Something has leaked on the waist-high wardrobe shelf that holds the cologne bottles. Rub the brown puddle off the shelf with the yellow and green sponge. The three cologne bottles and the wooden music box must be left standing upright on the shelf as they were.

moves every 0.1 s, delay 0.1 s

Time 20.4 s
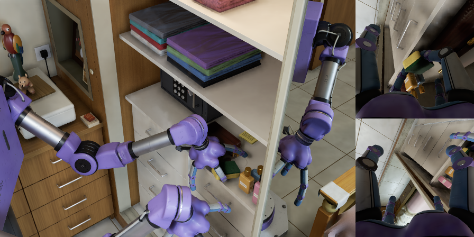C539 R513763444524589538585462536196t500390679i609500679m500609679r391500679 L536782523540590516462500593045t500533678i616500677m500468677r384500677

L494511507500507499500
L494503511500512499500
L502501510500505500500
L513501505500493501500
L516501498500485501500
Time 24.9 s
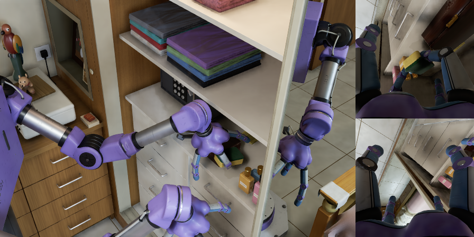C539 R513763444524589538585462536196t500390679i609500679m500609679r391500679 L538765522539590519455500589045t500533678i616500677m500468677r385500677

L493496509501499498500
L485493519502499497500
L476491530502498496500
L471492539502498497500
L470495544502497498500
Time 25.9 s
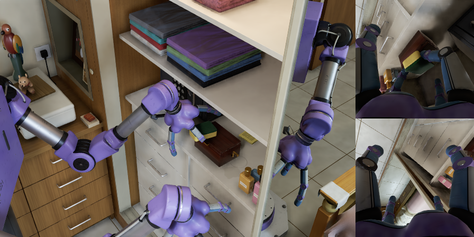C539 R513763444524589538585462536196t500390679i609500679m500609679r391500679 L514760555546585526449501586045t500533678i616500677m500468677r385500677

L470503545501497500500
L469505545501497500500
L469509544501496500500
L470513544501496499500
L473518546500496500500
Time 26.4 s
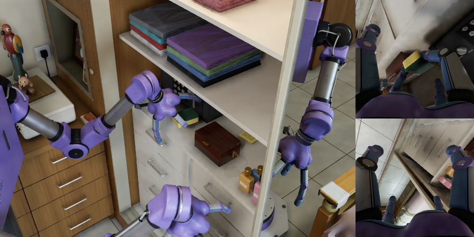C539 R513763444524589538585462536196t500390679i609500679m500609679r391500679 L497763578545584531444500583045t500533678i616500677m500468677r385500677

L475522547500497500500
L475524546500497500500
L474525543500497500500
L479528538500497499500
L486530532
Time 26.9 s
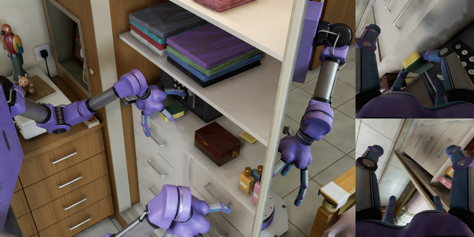C539 R513763444524589538585462536196t500390679i609500679m500609679r391500679 L483775602544583535439499579045t500533678i616500677m500468677r385500677

L493526520500499500500
L498520508
L500514501
L500510499
hold
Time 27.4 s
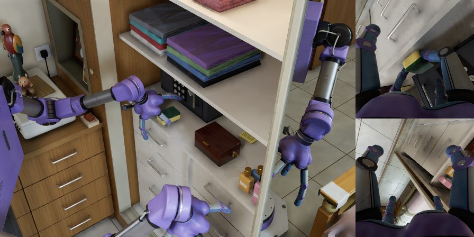C539 R513763444524589538585462536196t500390679i609500679m500609679r391500679 L480787609544583535438500578045t500533678i616500677m500468677r385500677

hold
hold
hold
Lt500501500i508500496m500499500r492500496
Lt500511501i517500491m500489502r483500491
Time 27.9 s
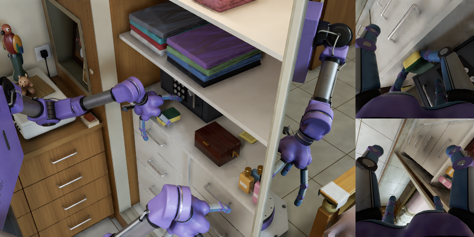C539 R513763444524589538585462536196t500390679i609500679m500609679r391500679 L481787609544583535438500578045t500533678i616500677m500468677r384500677

Lt500516501i523500487m500482502r471500481
Lt500515500i522500485m500483501r477500484
Li515500489m500488500
Lt500503500i509500493m500495500r494500495
Lm500499500
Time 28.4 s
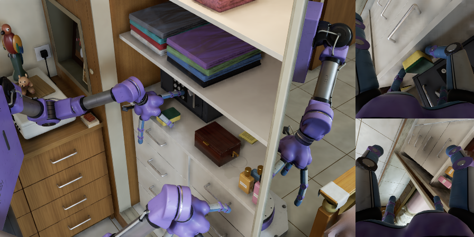C539 R513763444524589538585462536196t500390679i609500679m500609679r391500679 L481787609544583535438500578082t500551679i643500660m500449679r356500659

L499499499t500503500m500498500
L493493494t500503500
L485485488t500506500m500494500
L478480479t500511500m500488500
L475478471499501501500t500505500m500494500
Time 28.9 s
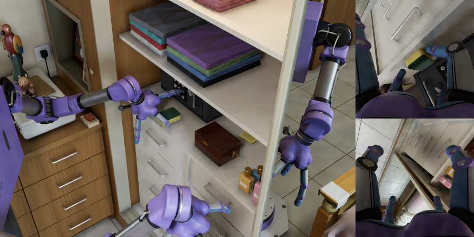C539 R513763444524589538585462536196t500390679i609500679m500609679r391500679 L477784606544583535438500578088t500554679i645500659m500446679r354500657

L476479464t500514500m500485500
L477480461499502501500t500505500m500495500
L478479459t500516500m500484500
L478478460499501502500t500504500m500495500
L481481463499501502500t500514500m500485500
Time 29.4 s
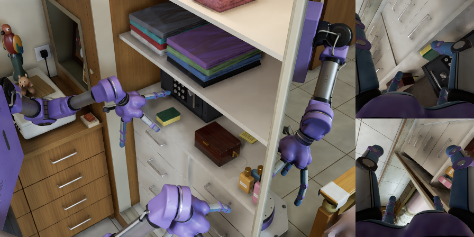C539 R513763444524589538585462536196t500390679i609500679m500609679r391500679 L464772585545583534439500580123t500572679i645500659m500429679r354500657

L484486468t500520500m500478500
L491493481t500528500m500469500
L497498494500500501500
L500501500t500512500
Lt500507499
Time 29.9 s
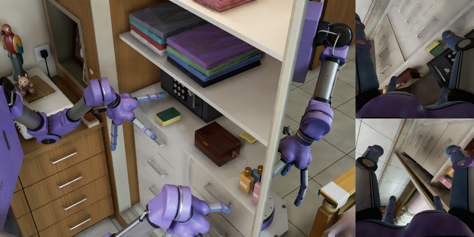C539 R513763444524589537585462536196t500390679i609500679m500609679r391500679 L458767575544584533440500580185t500601679i645500659m500397679r354500657

Lt500504500
hold
Lt500499500
hold
hold
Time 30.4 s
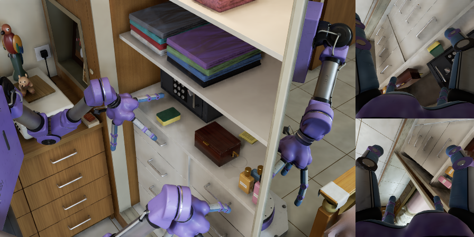C539 R513763444524589538585462536196t500390679i609500679m500609679r391500679 L458767574544584532440500580190t500606679i645500659m500395679r354500657

hold
hold
hold
hold
hold
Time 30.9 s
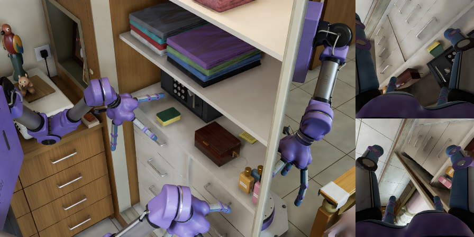C539 R513763444524589538585462536196t500390679i609500679m500609679r391500679 L458767574544584532440500580190t500605679i645500659m500395679r354500657

hold
hold
hold
hold
hold
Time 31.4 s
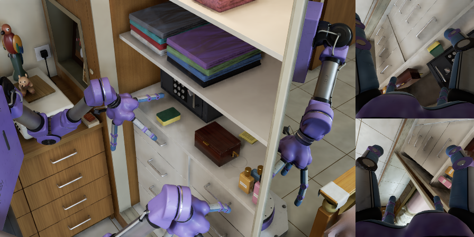C539 R513763444524589538585462536196t500390679i609500679m500609679r391500679 L458767574544584532440500580190t500605679i645500659m500395679r354500657

done
